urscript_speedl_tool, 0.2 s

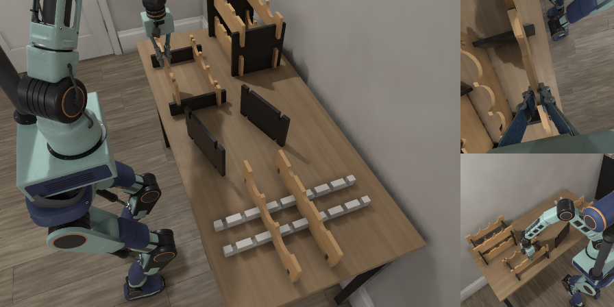R -238 767 1008, -1 100 0, -93 -1 -36, 11. Base. Camera 1642, 1 80 60, 100 -1 0

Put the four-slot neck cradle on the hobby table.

speedl(in_tool([0.000, -0.007, 0.089, -0.02, -0.01, 0.00]), a=5)
rq_move(254)
set_base([0.000, 0.000, 0.00])
